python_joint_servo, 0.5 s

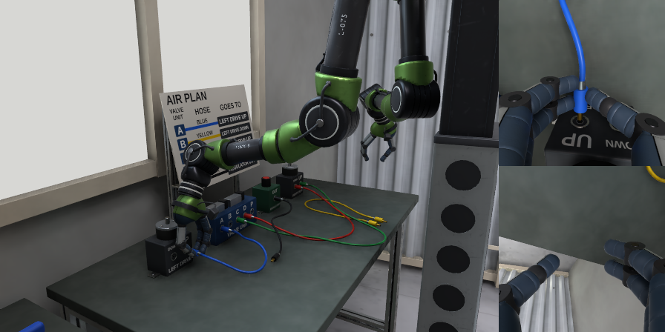R joints 58 -23 115 -32 -81 -81, 203 -488 161, 25 -14 -96, 84 52 15, 45, tips 0 -32 146, 12 31 147, -12 30 146. L joints 1 1 76 -35 -76 -89, 451 278 54, -3 -10 -99, 9 99 -10, 7, tips 0 12 144, 12 -11 146, -12 -13 146. Torso joints 830. Base. Camera -156 1009 516, 50 -83 -25, -86 -51 -2
right.servo_j([1.013, -0.394, 2.002, -0.561, -1.411, -1.419])
right.gripper.move(0.045)
right.move_thumb(0.000, -0.032, 0.146)
right.move_index(0.012, 0.031, 0.147)
right.move_middle(-0.012, 0.030, 0.146)
left.servo_j([0.025, 0.020, 1.324, -0.611, -1.334, -1.556])
left.gripper.move(0.007)
left.move_thumb(0.000, 0.012, 0.144)
left.move_index(0.012, -0.011, 0.146)
left.move_middle(-0.012, -0.013, 0.146)
torso.move(0.830)
base.move(0.000, 0.000, 0.000)

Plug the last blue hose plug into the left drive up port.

right.servo_j([1.012, -0.393, 2.001, -0.561, -1.411, -1.417])
left.servo_j([0.023, 0.060, 1.278, -0.612, -1.331, -1.551])
left.gripper.move(0.000)
left.move_thumb(0.000, -0.009, 0.133)
left.move_index(0.012, 0.006, 0.138)
left.move_middle(-0.012, 0.006, 0.137)
